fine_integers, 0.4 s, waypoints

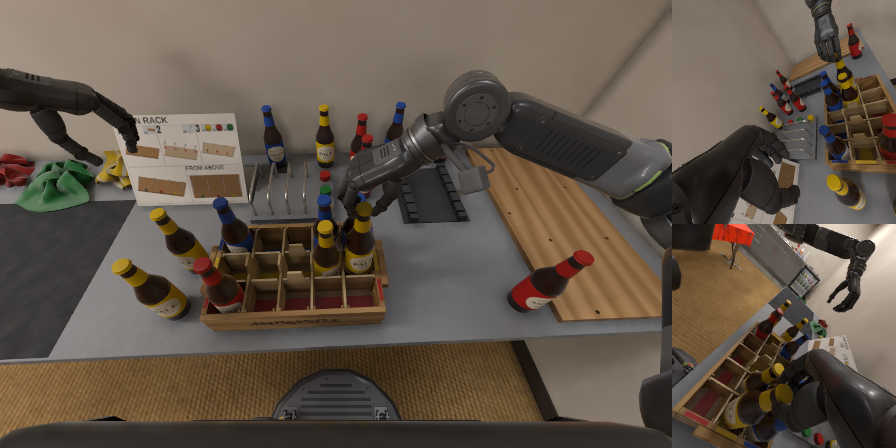R 377 -50 1067, 5 6 -100, -2 100 6, 19, tips 15 30 124, 21 65 126, 3 63 126, -13 58 122, -28 60 110. L 443 381 1144, 5 -7 -100, -57 82 -9, 40, tips 15 -19 125, 21 -74 125, 4 -74 126, -13 -75 122, -28 -76 110. Base. Head 0 52. Camera 74 2 1421, 61 0 -79, 0 -100 0
37694,-5043,106702,-360,30864,934,1881,1491,3042,12393,2073,6511,12554,330,6336,12609,-1278,5814,12175,-2776,6032,10957,44307,38078,114394,-9288,29748,-1320,3998,1516,-1923,12455,2125,-7439,12547,397,-7402,12559,-1259,-7455,12158,-2784,-7622,10954,0,0,0,5,8996

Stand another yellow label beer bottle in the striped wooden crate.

37688,-5002,104447,-361,30860,943,381,1464,4559,11897,2024,5672,12327,405,5479,12245,-1279,5807,12177,-2770,6028,10959,44287,38069,114406,-9286,29744,-1315,4015,1548,-1964,12455,2122,-7443,12544,401,-7395,12554,-1256,-7460,12155,-2776,-7565,10952,0,-1,-2,-15,9002
